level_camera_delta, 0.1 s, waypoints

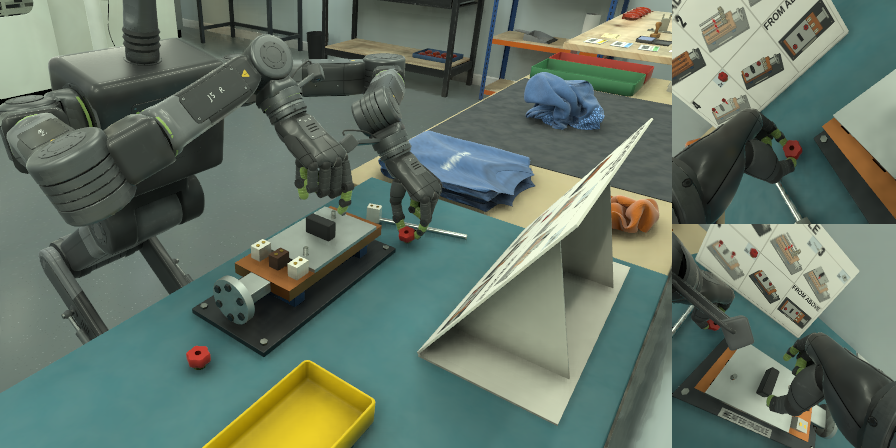R -12 392 751, -1 100 0, 79 0 -61, 41, tips 15 8 124, 15 86 126, 6 44 74, -10 40 66, -22 39 59. L 149 497 841, 0 100 0, -75 0 66, 9, tips 16 -30 124, 16 -63 125, 6 -45 62, -10 -42 56, -22 -41 51. Base. Camera 1375, 1 50 86, 100 -2 0

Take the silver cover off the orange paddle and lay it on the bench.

R500500500500500500501t500500500i500500500m500499500r500500498l500500500 L500509501500500500491t501483495i502516495m500500500r500500500l501501501 B500500500
